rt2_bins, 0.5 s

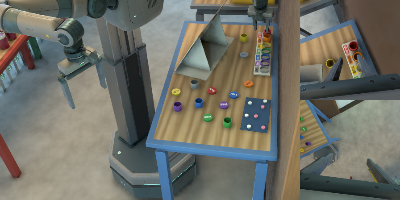R 410 -531 459, 0 0 -100, 0 -100 0, 128. L 324 647 92, -12 33 -94, 94 35 1, 54. Base. Camera 1394 -998 1356, -59 44 -67, 67 73 -11

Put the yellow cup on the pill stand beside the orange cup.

0 128 128 128 128 128 128 0 78 105 108 128 128 241 147 128 128 128
